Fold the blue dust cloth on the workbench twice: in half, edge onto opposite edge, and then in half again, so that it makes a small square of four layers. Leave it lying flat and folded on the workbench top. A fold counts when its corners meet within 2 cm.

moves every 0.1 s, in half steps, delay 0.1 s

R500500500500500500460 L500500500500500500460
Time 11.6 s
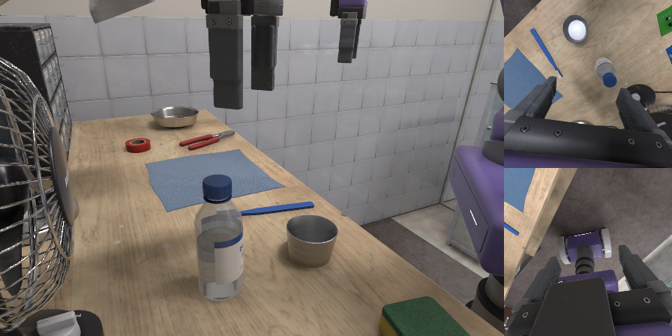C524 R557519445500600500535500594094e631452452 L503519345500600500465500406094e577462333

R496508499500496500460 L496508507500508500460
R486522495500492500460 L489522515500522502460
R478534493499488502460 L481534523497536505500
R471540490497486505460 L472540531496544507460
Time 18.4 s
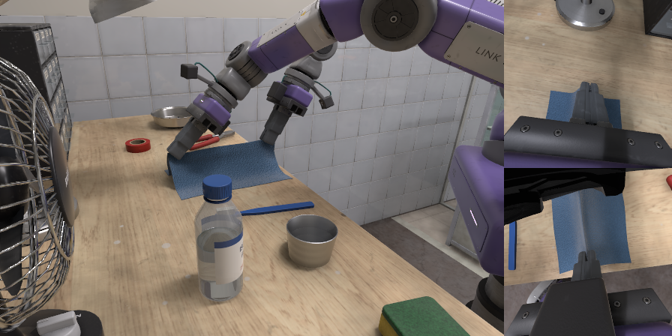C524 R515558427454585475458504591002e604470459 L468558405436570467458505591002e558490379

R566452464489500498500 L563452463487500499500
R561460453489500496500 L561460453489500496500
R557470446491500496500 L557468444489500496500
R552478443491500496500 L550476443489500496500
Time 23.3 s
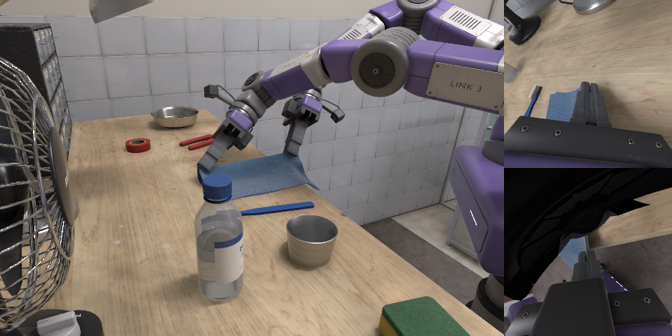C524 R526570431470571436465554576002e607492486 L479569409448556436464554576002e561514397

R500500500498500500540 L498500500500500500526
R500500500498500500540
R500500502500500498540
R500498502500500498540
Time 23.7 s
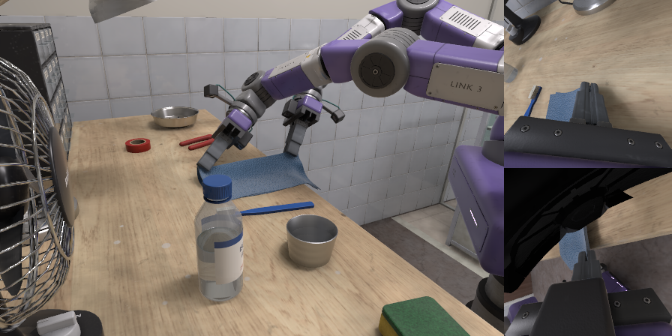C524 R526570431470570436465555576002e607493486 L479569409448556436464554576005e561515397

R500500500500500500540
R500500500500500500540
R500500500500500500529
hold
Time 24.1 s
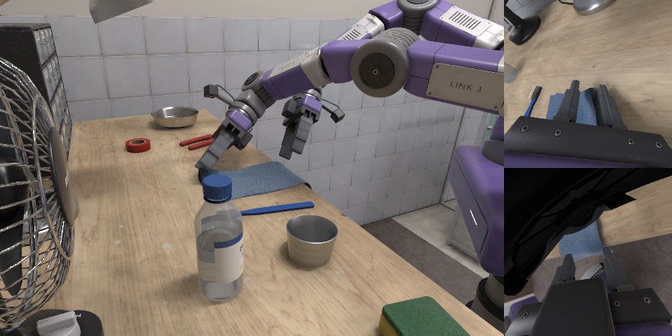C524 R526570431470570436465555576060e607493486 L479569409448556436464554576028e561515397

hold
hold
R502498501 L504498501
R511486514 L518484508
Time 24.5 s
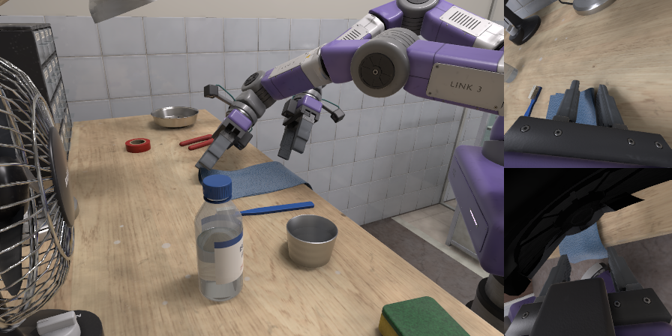C524 R527569431470570436465555576060e608492486 L480569409448556435465555576028e561514397

R523474529498502499500 L531468511
R532476532488510494500 L542458496
R533486527474518487500 L547458475
R531498517463526482500 L544464459503500497500e508408455
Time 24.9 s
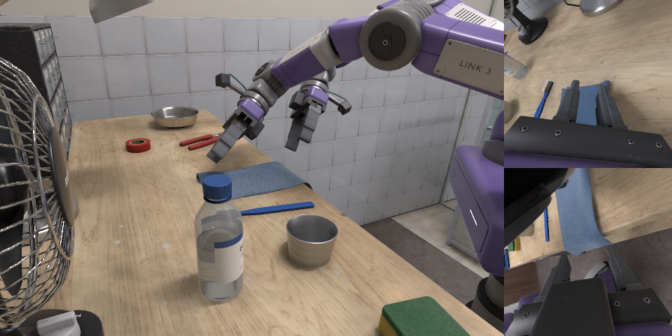C524 R533565438467563430476566571060e616491491 L489560407448556436465554576028e564498395

R525504509458530479500 L539472454509500496500
R518508500456534478500 L533474447521498493500
R514510497454534478500 L530478446532496488500
R510514491454534480500 L530478442542496486500
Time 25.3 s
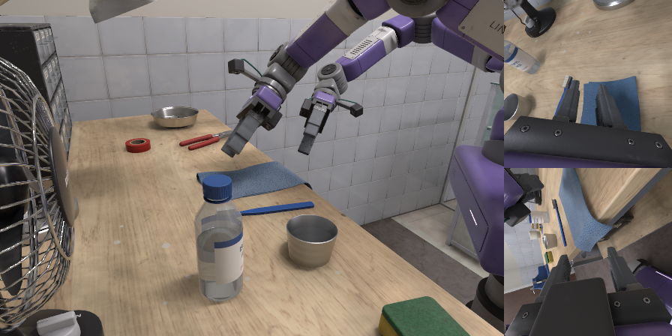C524 R537567438457544421505589546060e623501500 L496555395452570447467541585028e566479379

R507516488456532479500 L530480442550498484500
R503514485461528482500 L525482441555498481500
R498514482468524485500 L521484442559496480500
R495516479477518489500 L518484446557496480500
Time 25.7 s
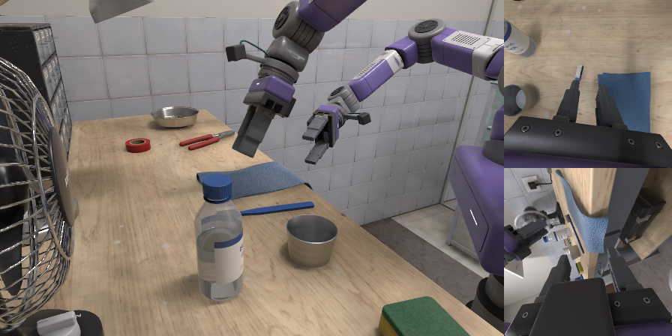C524 R538570435446529421522595520060e629515505 L501551384462590476468511594028e571465352

R493516479486512493500 L515484451555498481500
R489514478493506496500 L510486456552498484500
R488512476 L505486462546498485500
R486512477 L502488467540498487500
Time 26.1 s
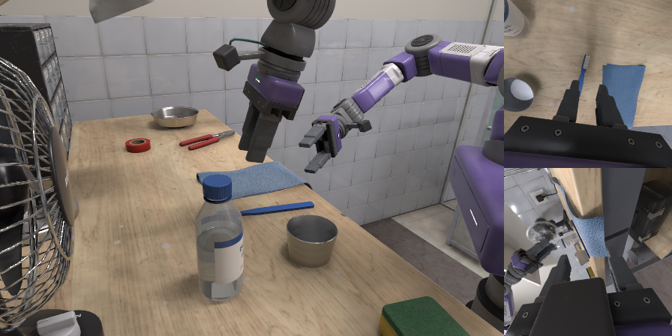C524 R536573430443526422527596512060e628522505 L504548374474596512466479592028e578461332

R484512477 L499488469536498487500
R481510474 L498486474531498491500
R481510472 L495486479525500492500
R483508473 L492486483517500494500
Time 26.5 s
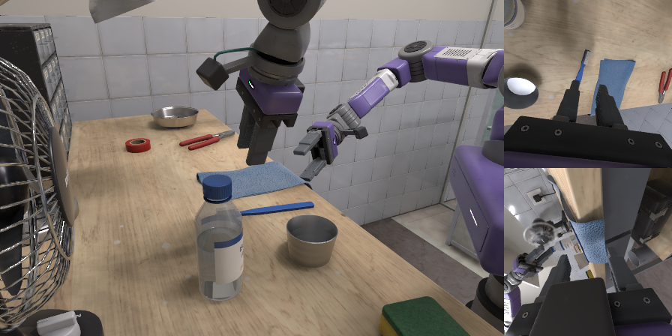C524 R532576424443526422527596512060e623526504 L504545368481592534463461584028e579463323

R485506479 L491488490509500496500
R489504488 L495494495504500499500
R497502497
hold
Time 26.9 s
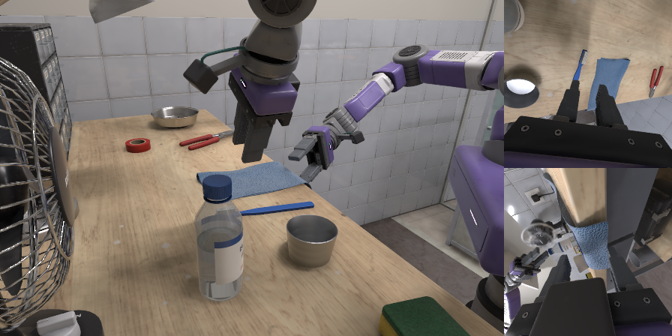C524 R529577421443526422527596512060e620528502 L502543367482591538462458582028e579464321

hold
R502506501494500512500
R505512503491500523500
R503510503488500527500
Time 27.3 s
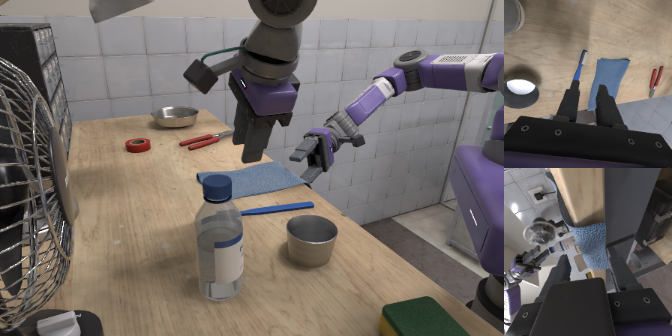C524 R530578421441518421519598509060e623536503 L502543367482591538462458582028e579464321

R498506500486500528500
R495502495488500527500
R493498496489500525500
R496492499492500518500
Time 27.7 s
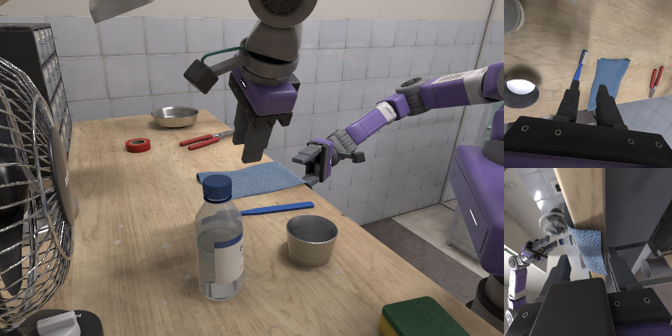C524 R529578421440497420497600499060e627553500 L502543367482591538462458582028e579464321

R502490501494500510500
R507488503497500505500
R509486504
R512482506
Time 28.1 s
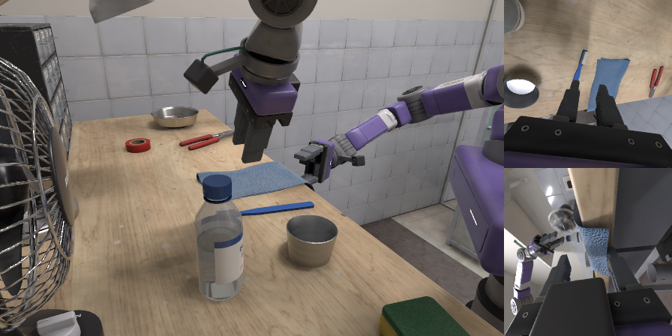C524 R530576421440493420493600497060e629555500 L502543367482591538462458582028e579464321

R512482506
R507484504501500498500
R502486500501500496500
R495488497501500496500
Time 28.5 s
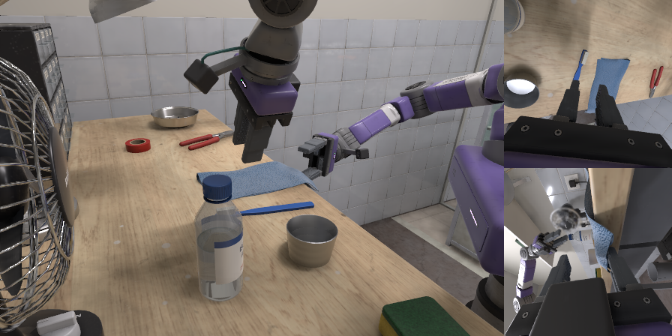C524 R532572422440495421495600498060e630552502 L502543367482591538462458582028e579464321

R488494494
R488498494501500498500
R488498494
hold
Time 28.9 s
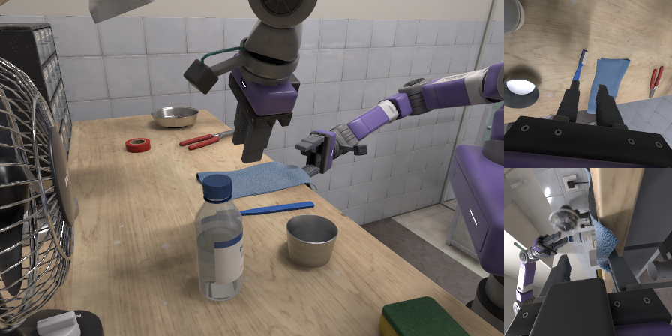C524 R530571421439497420497600499060e628550502 L502543367482591538462458582028e579464321

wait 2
R500502500500500500460
R500500500500500500460
R500500500500500500460
hold
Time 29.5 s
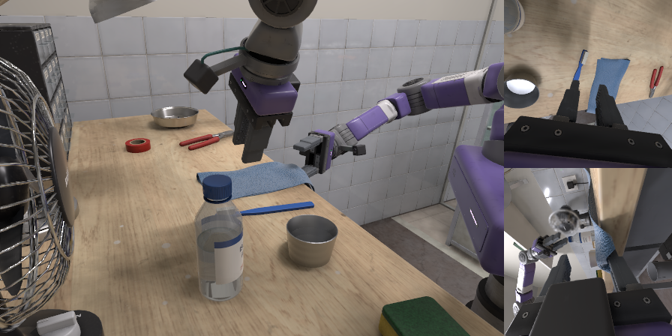C524 R529571421439497420497600499058e628550502 L502543367482591538462458582028e579464321

R500500500500500500468
hold
hold
hold
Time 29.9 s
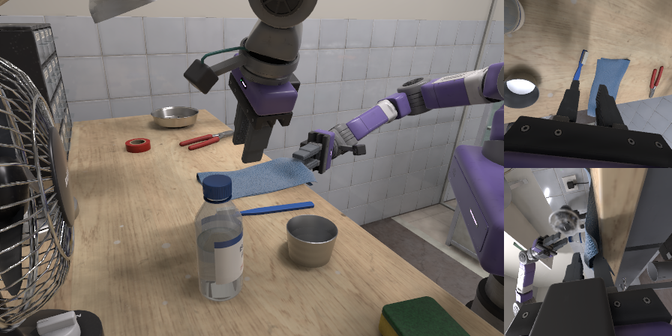C524 R529571421439497420497600499020e628550502 L502543367482591538462458582028e579464321

hold
hold
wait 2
R507500503
R512500506
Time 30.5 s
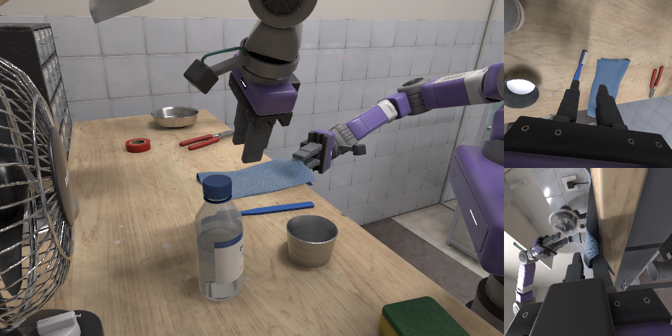C524 R529571421439497420497600499018e628550502 L502543367482591538462458582028e579464321

R514500507
R512500506
R507500503
hold
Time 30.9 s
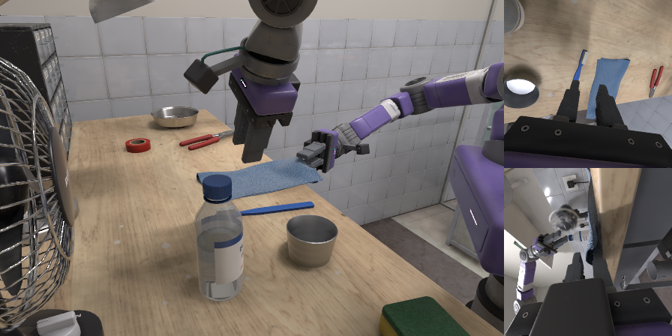C524 R532571422439497421497600499018e630550503 L502543367482591538462458582028e579464321

hold
hold
R500500500500500500482
hold
hold
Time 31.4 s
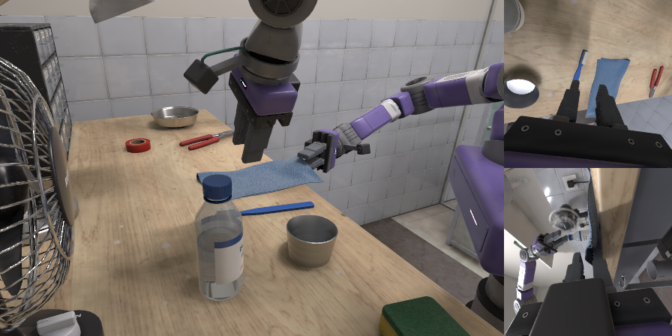C524 R532571422439497420497600499011e630550503 L502543367482591538462458582028e579464321

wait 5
R500500500500500500530
hold
hold
hold
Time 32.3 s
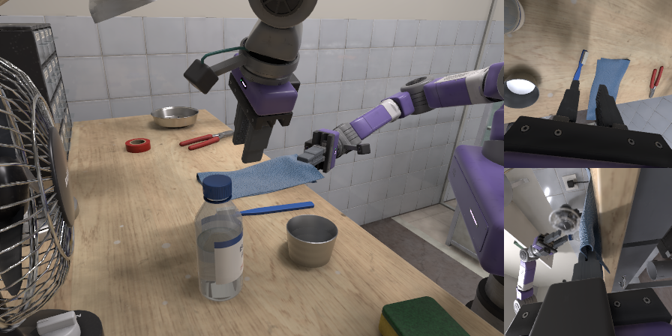C524 R532571422439497420497600499004e630550503 L502543367482591538462458582028e579464321

hold
hold
hold
R509504502497506505500
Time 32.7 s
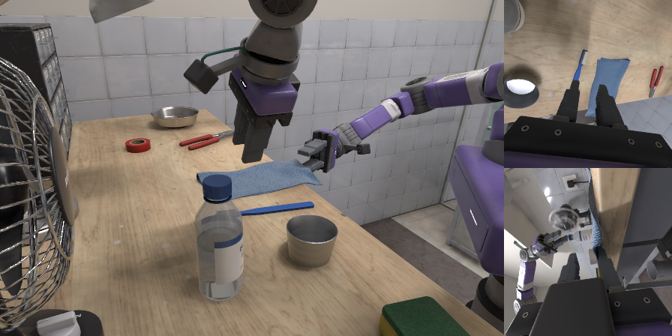C524 R532571422439496421496600498032e630550503 L502543367482591538462458582028e579464321

R520508506494514510500
R522514507491520512500
R518520508491522514500
R509530504489522515500
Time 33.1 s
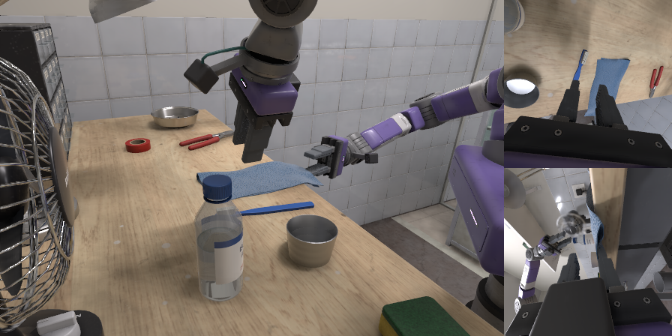C524 R537575424429485432486599493032e642566499 L502543367482591538462458582028e579464321

R498536499489522515500
R486534493489522513500
R479528490490520511500
R475516489492516508500e495546452
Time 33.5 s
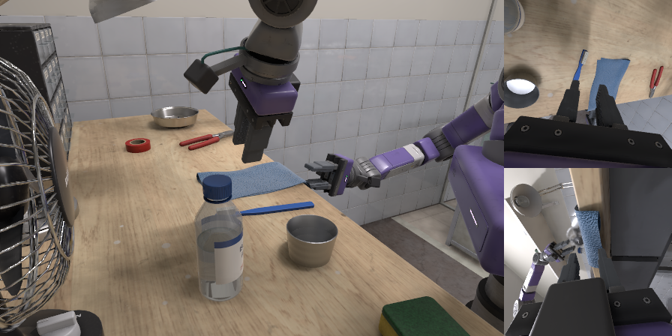C524 R534581423422474444476596489032e649585484 L502543367482591538462458582028e579464321

R474506487495512503500e479516480
R479502490496506501500e477500497
R486498493e482496500
hold
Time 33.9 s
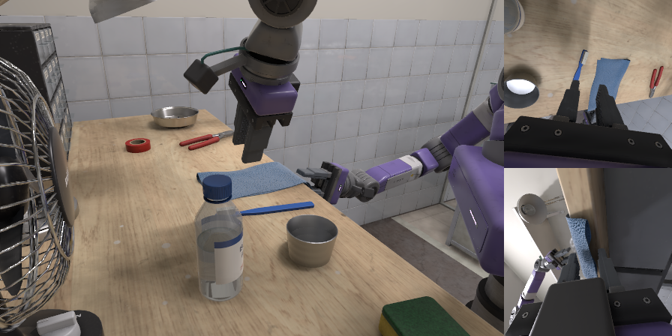C524 R529582420419470449473595487032e644587481 L502543367482591538462458582028e579464321

R498498499
hold
hold
hold
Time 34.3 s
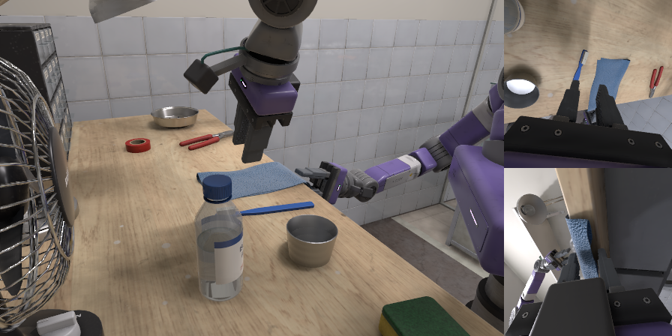C524 R529582420419471449473596487032e644587481 L502543367482591538462458582028e579464321

hold
hold
R500492500502500500500
R500484500
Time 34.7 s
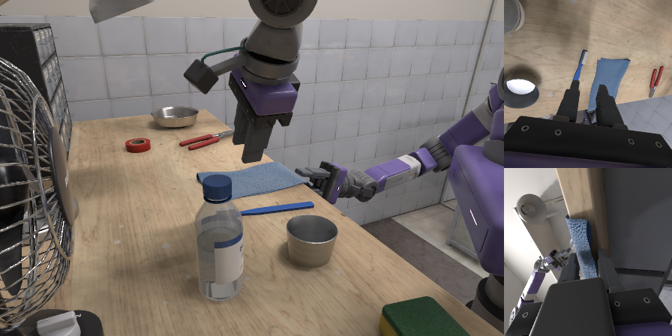C524 R529581420419471449473596488032e644587481 L502543367482591538462458582028e579464321

R505484503e502492510
R507484504e505490513
R510486506e509492510
R512486506e512496507
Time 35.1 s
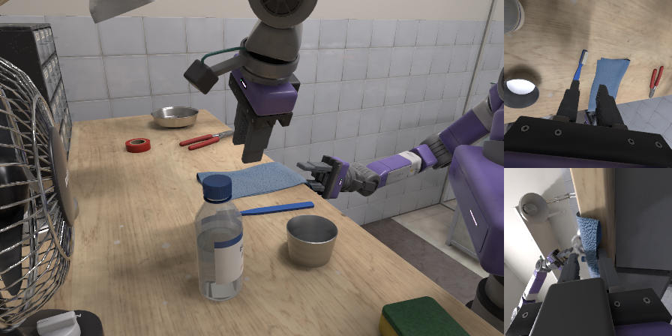C524 R531577421419471449474596488032e645585484 L502543367482591538462458582028e579464321

R511484504e512496506
R507484503e509496504
R504488501e505498503
R502492501e503500503
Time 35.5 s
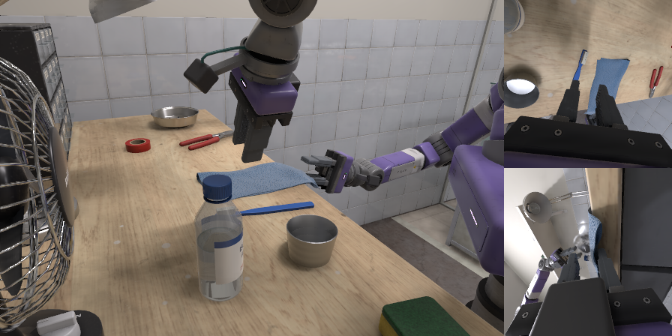C524 R532574422419471449474596488032e647585484 L502543367482591538462458582028e579464321

R500494502e500500502
Re500498500
hold
hold
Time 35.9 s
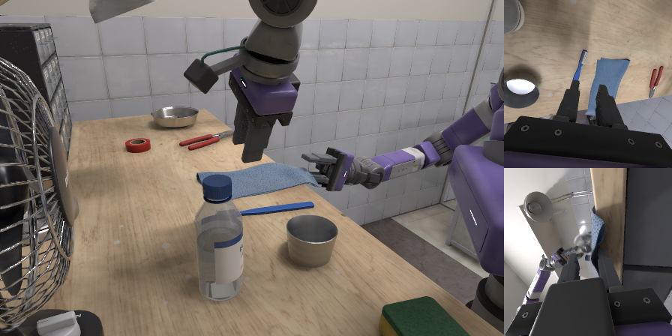C524 R532574422419471449474596488032e647584485 L502543367482591538462458582028e579464321

R500500500500500500488
R500500500
hold
hold
hold
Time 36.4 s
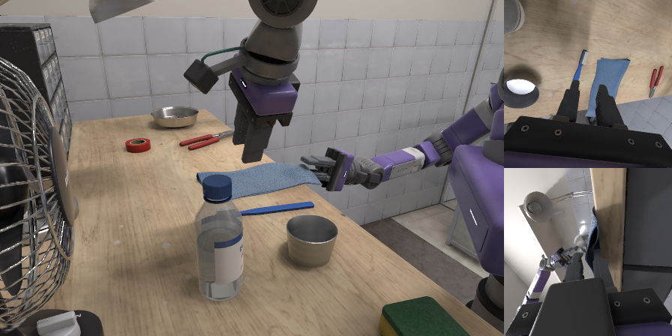C524 R532574422419471449473596488020e647584485 L502543367482591538462458582028e579464321

R498500499502498500500
R495500495503492497500
R493500496505484495500
R493502497509478494500
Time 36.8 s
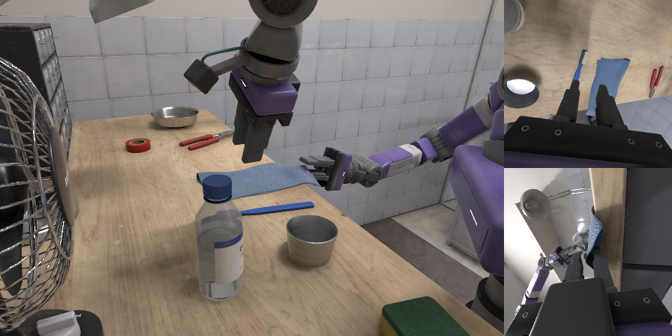C524 R532574421422474443476596489020e643579489 L502543367482591538462458582028e579464321

R493502497511472493500
R495500495510470491500
R493500497510470491500
R495500497510474491500
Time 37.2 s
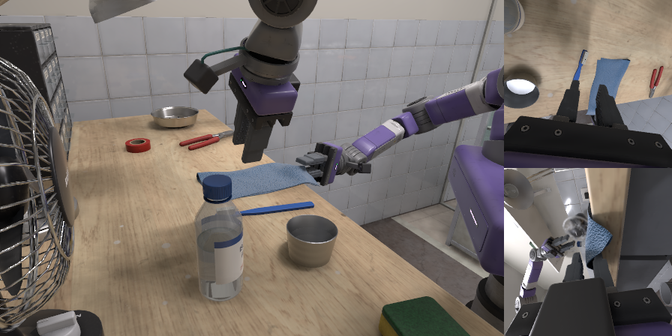C524 R530574421437485424485599493020e629558499 L502543367482591538462458582028e579464321

R498500499507484494500
hold
hold
hold
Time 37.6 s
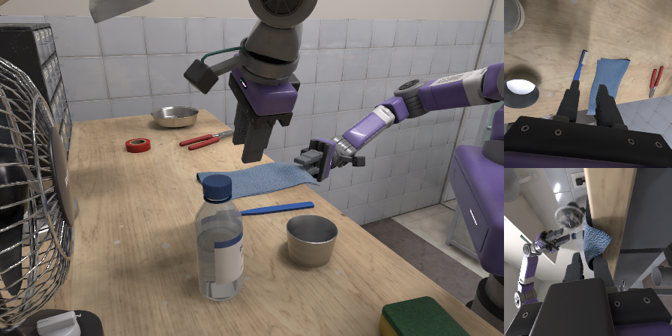C524 R530574420440487421487599494020e625551500 L502543367482591538462458582028e579464321

R500500500498514499500
R502498501497528497500
R505498503495530497500
R505498503496526499500
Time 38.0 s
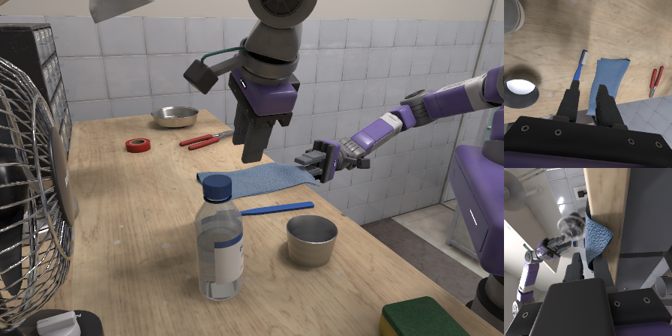C524 R530574421428487431488599494020e634563498 L502543367482591538462458582028e579464321

R502500501498516500500
R500500502
hold
hold
